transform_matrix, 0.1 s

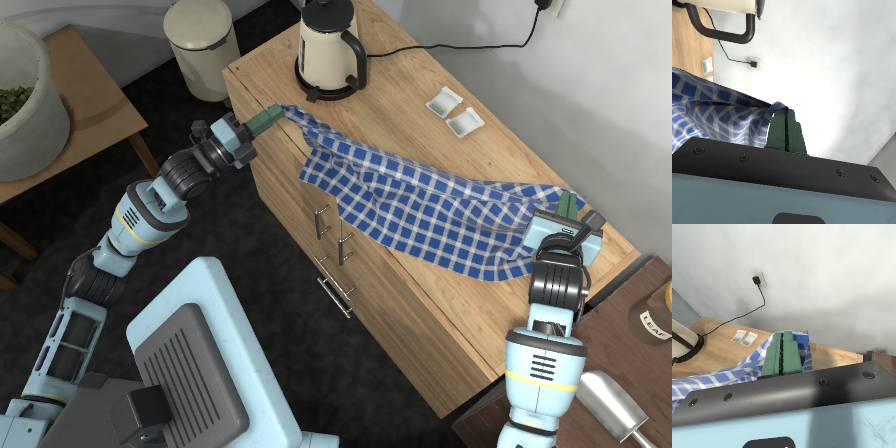R 620 -645 820, 90 -23 -37, -25 -97 1, 2. L 755 -108 801, 70 -71 9, -6 7 100, 2. Camera 121 -319 1767, 39 7 -92, 12 -99 -2
right matrix: 0.358 -0.248 0.900 0.620 -0.083 -0.969 -0.234 -0.645 0.930 0.009 -0.368 0.820; gripper: 0.002
left matrix: 0.712 -0.060 0.700 0.755 0.703 0.066 -0.709 -0.108 -0.003 0.996 0.089 0.801; gripper: 0.002

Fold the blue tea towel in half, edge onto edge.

right matrix: 0.309 -0.248 0.918 0.610 -0.068 -0.969 -0.239 -0.648 0.949 0.011 -0.316 0.854; gripper: 0.000
left matrix: 0.712 -0.067 0.699 0.746 0.703 0.071 -0.708 -0.108 -0.002 0.995 0.098 0.837; gripper: 0.001
